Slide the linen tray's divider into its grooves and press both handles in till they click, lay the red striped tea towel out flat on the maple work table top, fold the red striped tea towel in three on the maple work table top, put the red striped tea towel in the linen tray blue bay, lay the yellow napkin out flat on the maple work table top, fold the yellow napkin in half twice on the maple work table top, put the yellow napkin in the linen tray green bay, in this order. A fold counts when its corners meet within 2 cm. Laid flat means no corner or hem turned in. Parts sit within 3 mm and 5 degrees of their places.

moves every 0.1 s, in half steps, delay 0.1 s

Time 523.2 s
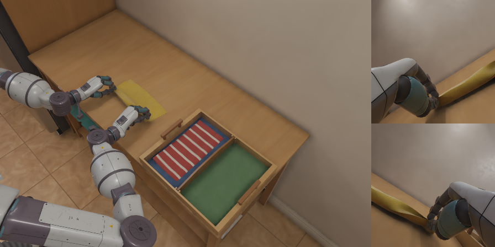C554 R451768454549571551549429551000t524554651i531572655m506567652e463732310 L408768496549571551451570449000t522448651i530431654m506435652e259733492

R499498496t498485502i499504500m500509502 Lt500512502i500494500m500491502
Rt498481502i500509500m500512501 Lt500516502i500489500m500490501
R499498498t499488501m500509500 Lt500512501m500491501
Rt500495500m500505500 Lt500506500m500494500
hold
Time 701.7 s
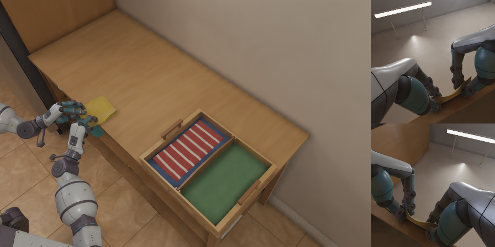C554 R392772451535535587512406532003t522536652i529558653m506560653e425764295 L377773465585535540468594485000t523456655i536439655m506436655e216743461

Rt502520495i500489495m501496497
Rt503530490i499482492m501491495
Rt503529490 Li498518492
hold
Rt503530490m501490496
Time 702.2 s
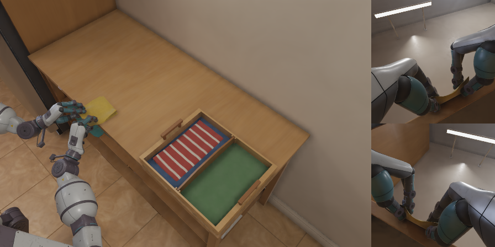C554 R392772451535534587512406532000t522538653i530557653m506560654e425764295 L377773465585535540468594485000t521456655i530437655m506437655e216743461

Ri499483492m501490495 L504498505
hold
Rt503531489
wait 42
R500500500 L504496505
R500496500499500503500 L504492505500500500500
R500488500497500503500 L504484505498500501500
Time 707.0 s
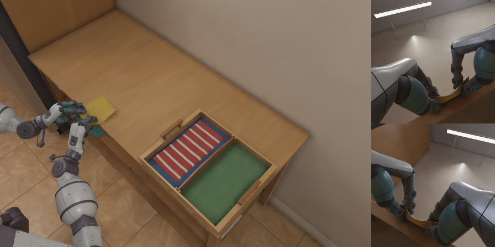C554 R392772451535535587512406532000t522539653i529558653m507560655e425764295 L377773465585535540468594485000t521456655i531437655m506437655e216743461

R500482500495500504500 L503478503497500503500
R502480499495500504500 L503476503497500503500
R502478499496500506500 L503476501497500503500
R502478499495500504500 L498478501495500504500t502474491i498514494m500507497
R498474501495500504500 L498476501495500504500t501481494i498510496m500505498
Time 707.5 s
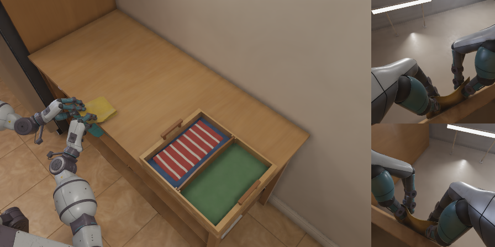C554 R392768451533539586516408536000t522539653i529558653m507560655e426763294 L378768466583539539465592482000t521455655i531437655m506437655e215741462

R500474500493500505500e513488506 L498474501493500505500
R503474503492500507500 L501474502494500507500
R507472506491500510500 L505472507491500510500
R506470509489500511500 L508470510489500511500
R508470510487500512500 L510468509487500512500t502480494i499512496
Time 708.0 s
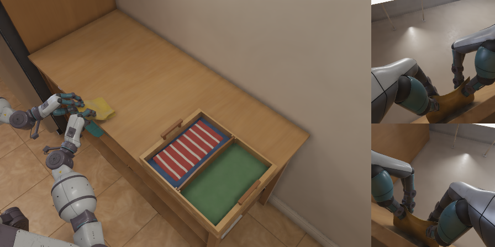C554 R393761452530548583523412542000t522539653i529558653m507560655e430760296 L378761467580548536459588475000t521455655i530436655m506437655e213735465

R511468511486500512500 L510468509486500512500t502481494i499511496
R513468512486500514500e527472524 L511466511486500514500t502480494i499512496e507462527
R512466513486500514500 L512466513486502514500t502478493i499513495m501506497
R512468513486500512500 L510470513486500514500t503475492i499515494m501507497
R511470511486500512500 L509474512486500512500t503476492i500513495m501506497
